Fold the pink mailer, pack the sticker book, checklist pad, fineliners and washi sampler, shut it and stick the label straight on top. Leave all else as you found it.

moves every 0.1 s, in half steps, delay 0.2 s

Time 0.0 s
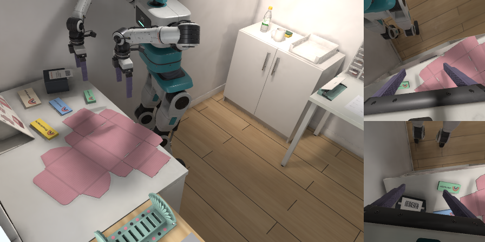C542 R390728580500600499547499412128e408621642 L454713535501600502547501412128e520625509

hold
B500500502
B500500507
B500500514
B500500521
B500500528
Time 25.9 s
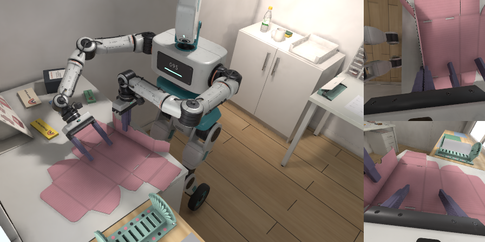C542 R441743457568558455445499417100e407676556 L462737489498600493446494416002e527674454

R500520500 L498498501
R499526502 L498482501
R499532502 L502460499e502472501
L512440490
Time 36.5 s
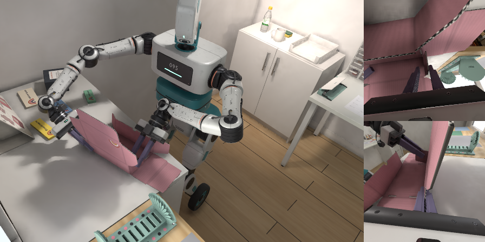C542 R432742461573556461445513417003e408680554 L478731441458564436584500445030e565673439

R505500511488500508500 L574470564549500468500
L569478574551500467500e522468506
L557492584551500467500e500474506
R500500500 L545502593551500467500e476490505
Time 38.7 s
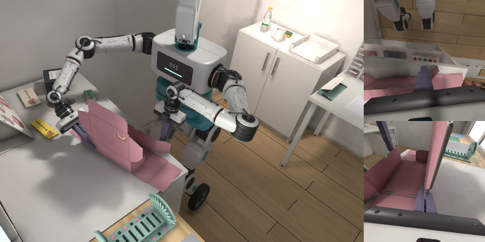C542 R433742463569557455445500417003e405677561 L505741477482598496583513446000e579677439

L511506422508500512500e593504522
L489502418507500509500
L465500429
L450498448504500499500
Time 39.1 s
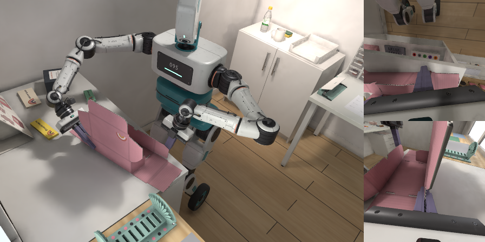C542 R433742463569557454444500417003e405677561 L507745461472596501581524446000e598680443

L437500474508502492500
L431502499510504483500
L437502528509504473500
L448500552507504467500
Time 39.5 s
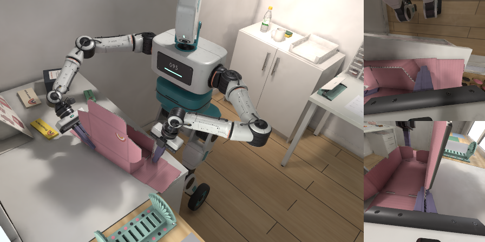C542 R433742463568557454444500417003e405677561 L494745455478597507581522446000e582680439

L459500570501502473500e382478508
L468500571495500481500
L484500546
L499500511499500498500
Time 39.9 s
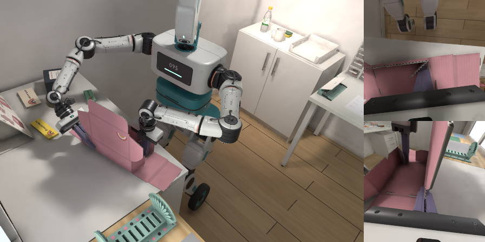C542 R433742463569557455446500416003e405677561 L485744468499600509584505445000e556676440

L522496459
L542490422
L561480412507500510500
L573474419512498521500
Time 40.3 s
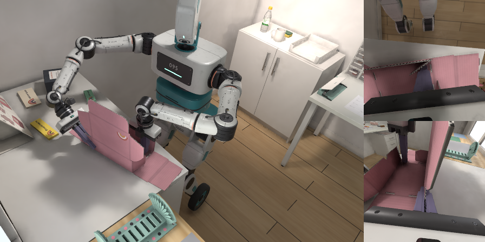C542 R433742463569557455445500416003e405677561 L489743462500600509584504445000e561676440

L580476423518498534500e667514511
L581480427525500545500e671522533
R500492500495500495500 L581484427528498548500e655526548
R498482501493500491500 L583490425528498548500e625522554
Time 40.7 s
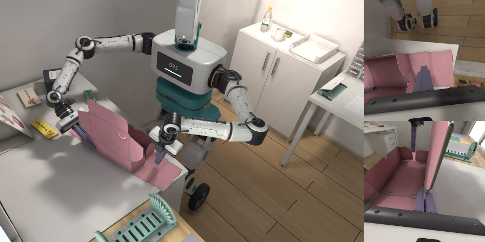C542 R433742463569557455445500416003e405677561 L505738445476595522579532448000e595680442

R496478501490500488500 L581492425526498549500e593512549
R496478501490500488500 L572498432524498547500
R495480504490500488500 L536518465514500529500
R494478502492500488500 L492536502
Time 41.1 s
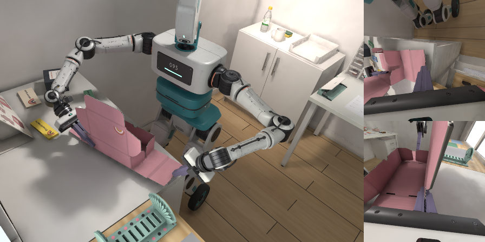C542 R432738464573549452445500416003e404679563 L523737429444573539562568460000e616683453

L456536529
R500496500497500497500 L439526540
L432512546
L429498549500500500500
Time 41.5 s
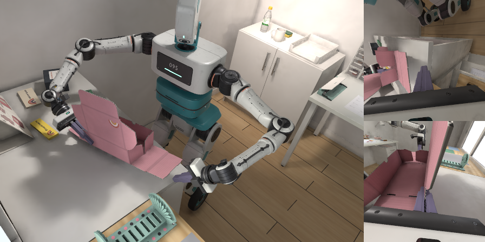C542 R432735464575544451445500416003e404681564 L516743433441570540559571461000e614686451

L432488546
R500502500498500501500 L440480540
R501510498502500506500 L456476529
R505518496505500511500 L470474519500500500540
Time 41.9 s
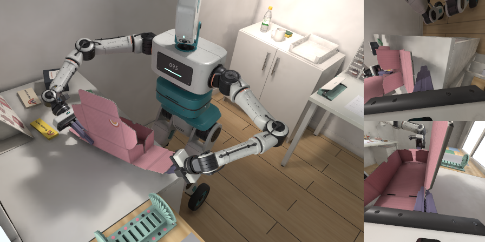C542 R432735464575543451445500416003e404681564 L502742442442570540559571461000e608687448

R507522496508500514500 L479474514500500500540
R506524498508500514500 L480470512500500500540
R502526499508500514500 L480462512500500500540e488484493
R500526500509500516500 L479458512500500500540
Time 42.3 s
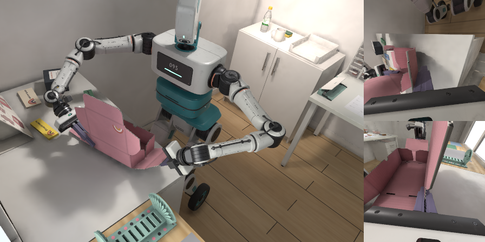C542 R433739463572551453445500416003e404679562 L496736446442570540559571461000e605686446

R498518499 L475458515501500502540
L474466518501500502526
R499504498 L472480518
R499504498501500502500 L470490519
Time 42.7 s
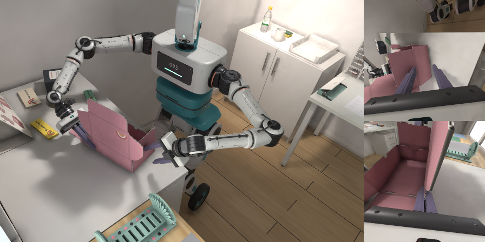C542 R433742463569557455445500416003e405677561 L491728449441570540559571461063e602684445

L468496519
L468502519500500500500
L470508519497500497500
L472512518493500491500
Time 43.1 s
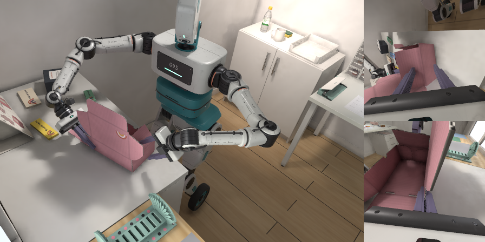C542 R433742463569557455446500416003e405677560 L485726453442571540559571461063e597684443

L481520514491500484500
L490528507487500477500e455478488
L495532504485500475500
L498532501485500475500
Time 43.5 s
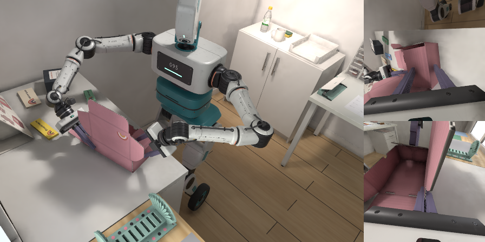C542 R433742463568559456446500416003e405677560 L481729456449579535566561457063e589681441

L500532500484500473500
L502532499482500472486
L505534496479500471500
L509536493479500469471
